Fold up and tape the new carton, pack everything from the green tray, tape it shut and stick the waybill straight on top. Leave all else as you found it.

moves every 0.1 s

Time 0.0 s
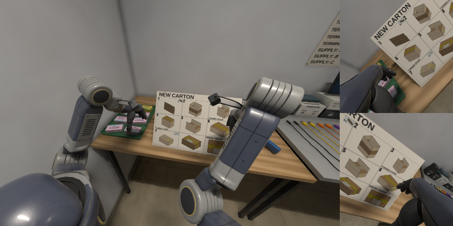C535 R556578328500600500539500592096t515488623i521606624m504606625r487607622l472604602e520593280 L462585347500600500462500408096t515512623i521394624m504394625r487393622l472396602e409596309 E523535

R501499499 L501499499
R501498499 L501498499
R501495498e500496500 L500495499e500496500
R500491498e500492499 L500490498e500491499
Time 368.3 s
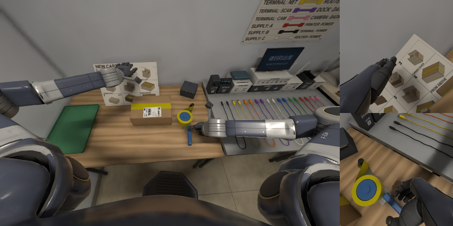C557 R533650324440575529580553528046t515516625i521577625m504577626r488578622l472579610e613569285 L435612384483595527496527404030t555396574i526357597m504347602r483355598l460377585e387553289 E503556

R490514491494513484500 L479464528483500491500e505495506
R491513491494511485500 L477468524486504489500e504505506
R492511492494509487500e465512526 L480475517490505490500e505506505
R495507495497505492500 L488484509495504494500e503503504
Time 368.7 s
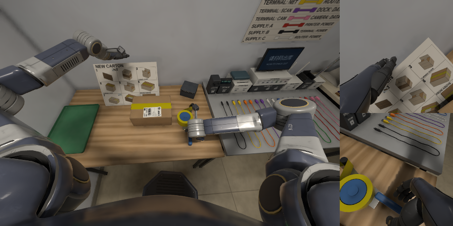C557 R531656321462587530592537511046t515516625i521577625m504577626r488578622l472579610e597577299 L427600393498600509495509401030t555396574i526357597m504347602r483355598l460377585e390552292 E503556

R498503498499502497500 L496494502
hold
L502499498501500500500
R501500499
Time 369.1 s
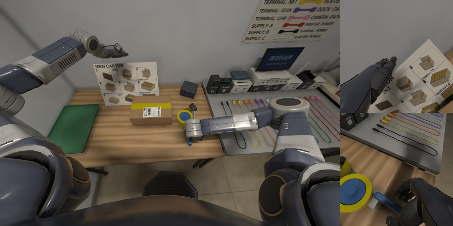C557 R530657321463588530593536510046t515516625i521577625m504577626r488578622l472579610e594578300 L426599393499600509493509401030t555396574i526357597m504347602r483355598l460377585e389552292 E503556

hold
hold
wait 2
L500499499
hold
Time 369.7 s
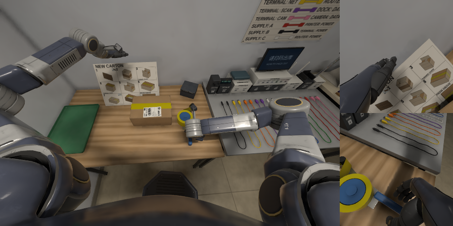C557 R530657321463588530593536510046t515516625i521577625m504577626r488578622l472579610e594578300 L426600393499600509493509401030t555396574i526357597m504347602r483355598l460377585e389552292 E503556

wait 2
Lt506503502i500502503m500501501
Lt521524515i498512512m500509508r500503503l500501501
Lt519553533i496524520m500522517r502513512l502504505
Lt492580545i495532522m500533518r503521516l506507509
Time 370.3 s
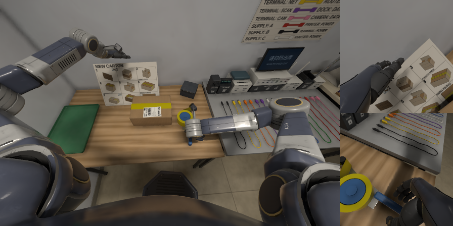C557 R530657321463588530593536510046t515516625i521577625m504577626r488578622l472579610e594578300 L426600393499600509493509401040t574417589i524368608m504356610r483359602l461378586e389552292 E503556

Lt448591536m500533514r504526517l510514514
Lt443566518i498515508m500525508l510515513
Lt462536503m500514504r502517507l506511508
Lt487516497r501511504l502505504
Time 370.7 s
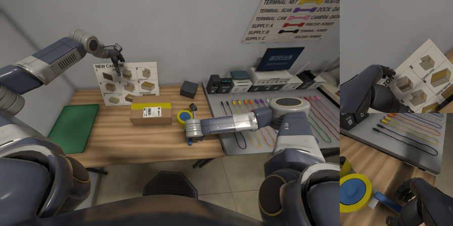C557 R530657321463588530593536510046t515516625i521577625m504577626r488578622l472579610e594578300 L426600393499600509493509401096t522506625i521392623m504391625r487386619l471395601e389552292 E503556

Lt493502499i500503501m500504500r500509502l501502502
R501505498 L500501505t494489500i500510502m499511500r500512501l501507504
R502513498500499500500 L499503515i500512501m499512500r500513500l501509505
R502518498 L499504525t499489500i500513500m500512500r500512500l501510505
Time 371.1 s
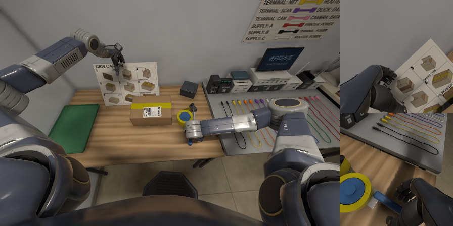C557 R531659321463588530593536510046t515516625i521577625m504577626r488578622l472579610e594579300 L426600397499600509493509401085t515502624i521403626m504402625r488402622l472402606e391553294 E503556

R501520498 L498506532i500510500m500512500r500512500l500511503
R500518499 L498507536i500511500m500512500r500512500l500510502e529508527
R500514499 L497507536t500498498i500505500m500505500r500505500l500507501e534508529
R501509499 L497506531t499497500i500504500m500505500r500504500e535508526
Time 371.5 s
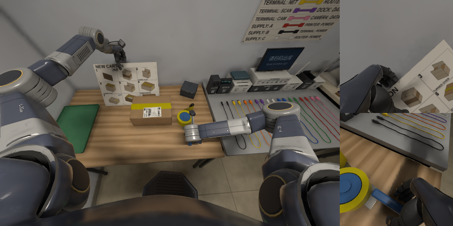C557 R531668321463588529593536511046t515516625i521577625m504577626r488578622l472579610e592583299 L424604412500600508493508401066t515496624i521416625m504415625r488415621l472415609e403557305 E503556

R501505498 L498505525t500494500i500502500e534507522
L499503515t500495500e525505515
R500500499 L500501505t500495500e512503506
Lt500496500i500503500m500501500e504500502
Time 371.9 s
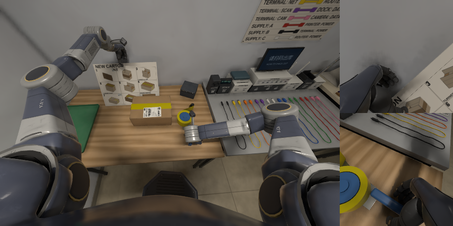C557 R531669320463588529593536511046t515516625i521577625m504577626r488578622l472579610e592584299 L423606420500600508493508401058t515490624i521417625m504418625r488417622l473415609e412559311 E503556

Lt500499500i501500500m500500499
Lm500499500
Li500499500m500499500
hold
hold
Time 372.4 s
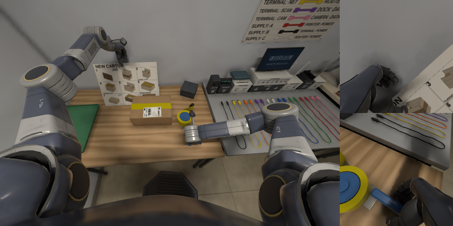C557 R531669320463588529593536511046t515516625i521577625m504577626r488578622l472579610e592584299 L423606420499600509493509401056t515489624i521418625m504417625r488417622l473415609e412559311 E503556

R500499499 L501499497
hold
hold
Rt500502500i500499500m500497500r500498500 L501499498
Rt500511500i500490500m500489500r500490500l500492500
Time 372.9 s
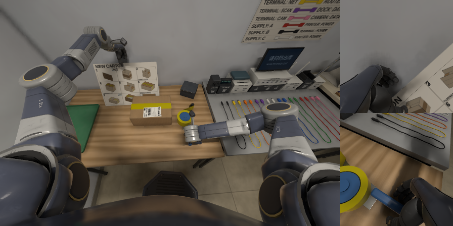C557 R531669320463588529593536511045t515516625i521577625m504577626r488577622l472579610e592584299 L424606420499600509493509401056t515489624i521418625m504417625r488417622l473415609e412559311 E503556

Rt500512500i500488500m500487500r500488500l500490500
Rt500512500i500488500m500487500r500488500l500490499
Rt500510500i499490500m500497499l500489499
Rt501505498i499499499m500499498r500496500l500494500
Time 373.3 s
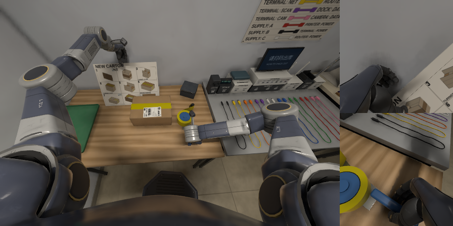C557 R531669320463588529593535511022t515527625i521565626m504565626r488564622l472567609e592584299 L424606420499600509493509401056t515489624i521418625m504417625r488417622l473415609e412559311 E503556

Rt502521492i499492497m501495497
Rt504534484i499484493m501491496
Rt504536483i499481493m501489496r500494498
Rt504536482i499479492m500487495r500493497l500499500
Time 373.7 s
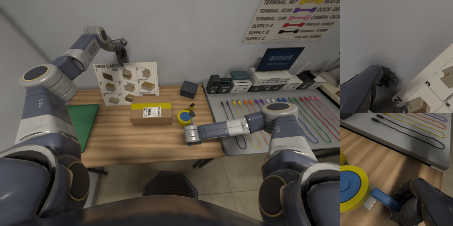C557 R531669320463588529593535511018t515532623i520565625m504565625r488564622l472564609e592584300 L424606420499600509493509401056t515489624i521418625m504417625r488417622l473415609e412559311 E503556

Rt504535483i500478492m500486495l500497500
R502500500500498501500
R505500500500496501500r501494498
R509499502500492500500
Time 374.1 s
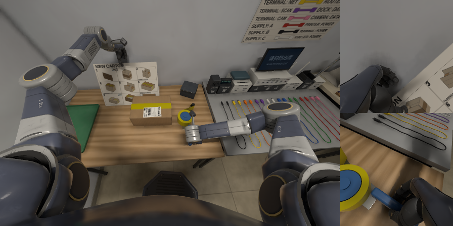C557 R532669321462588528593535513018t516531624i521565625m504564625r487562621l472561609e593583299 L424606420499600509493509401056t515489624i521418625m504417625r488417622l473415609e412559311 E503556

R513499504500488500500
R516500506500485501500
R518500507500484501500
R518499509500483501500
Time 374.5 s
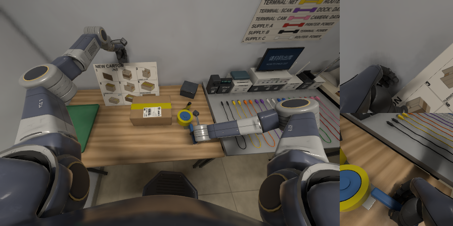C557 R538669323457588520588535533018t516531624i522564625m504564625r488561621l472561609e600575297 L424606420499600509493509401056t515489624i521418625m504417625r488417622l473415609e412559311 E503556

R518499511500483500500
R516499511500484500500
R513499510500486501500e511486492
R509499508500490501500e512496489
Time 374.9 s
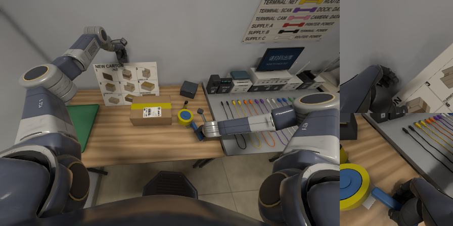C557 R544669328454588509577535553018t516531624i522564625m504564625r488561621l472561609e605567294 L424606420499600509493509401056t515489624i521418625m504417625r488417622l473415609e412559311 E503556

R505499504500494500500t502536483m501488496e508501492
R502500501500496500500e504501496
hold
hold
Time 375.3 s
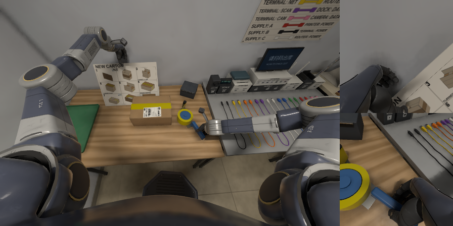C557 R546669329454588506574535558018t516531624i522564625m504564625r488561621l472561609e607567292 L424606420499600509493509401056t515489624i521418625m504417625r488417622l473415609e412559311 E503556

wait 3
R499500499t501535483
hold
hold
Rt500524490i499486495m500492497r500498499 L500505499
Rt500506498i500497499m500498499r500499500 L500511499
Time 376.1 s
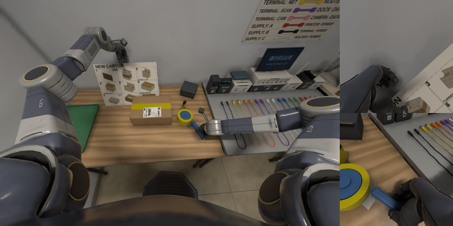C557 R545669329454588506574535558018t516531624i522564625m504564625r488561621l472561609e607568292 L423607420499600509493509401056t515489624i521418625m504417625r488417622l473415609e412559311 E503556

R499497499t500499500i500501500m500501500r500501500l500501500 L500514499
R500494499t500498500i500503500m500503500r500503500l500503500 L501514499
R501486499t500498499i500504500m500504500r500504500l500504500 L501513498
R501477498t500496499i500505500m500505500r500506500l500507500 L501511498
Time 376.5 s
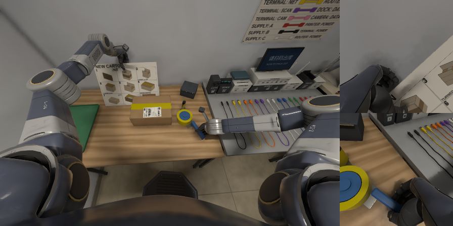C557 R545666329453588506574535558024t516527624i522567625m504567625r488564621l472564609e608565291 L424613420499600509493509401056t515489624i521418625m504417625r488417622l473415609e413563311 E503556

R500470498t499488500i500512500m500511500r500512501l500513500 L500508498
R499467499t499489501i500508500r500512501l500513500 L501505499
R505473503500501500500t499493501l500511500 L500502499
R512481507500503500500r500504500
